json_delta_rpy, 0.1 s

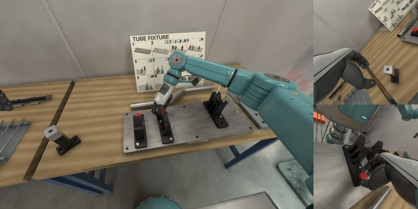R 484 -98 911, 0 -1 -100, -59 81 -1, 18, tips 9 33 123, 23 66 125, 3 66 125. L 396 360 1098, 0 0 -100, -98 17 0, 47, tips 15 -16 125, 24 -77 126, 6 -78 125. Base. Camera 154 -14 1338, 66 -11 -75, -17 -99 0

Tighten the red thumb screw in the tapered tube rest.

{"right": {"grip": 0.03}}
